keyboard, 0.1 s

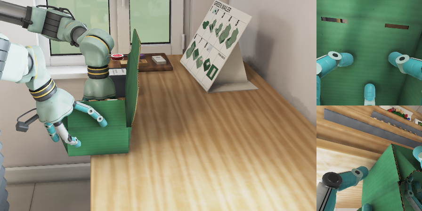R -204 510 1157, 38 89 26, -4 -27 96, 93, tips 0 -10 147, 66 41 148, -68 35 149. L -167 559 1365, 1 100 1, 73 -1 68, 59, tips 0 41 146, 32 -17 144, -32 -17 145. Base. Camera 1355, 0 34 94, 100 0 0

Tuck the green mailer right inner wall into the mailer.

R> d3 r2 w1 l1 L> z12
